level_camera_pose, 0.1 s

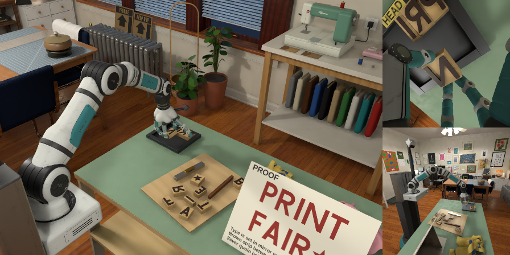R -95 971 1405, 10 99 11, -67 14 -73, 42, tips 0 -40 145, 111 -36 129, 11 20 150, -11 20 150, -111 -36 129. Base. Camera 1044, 1 56 83, 100 -1 0
R476743601510599511433514427042t500500500i500500500m500500500r500500500l500500500 B500500500

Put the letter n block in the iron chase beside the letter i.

R478744613509599512436515425027t500519493m496489496r505484493
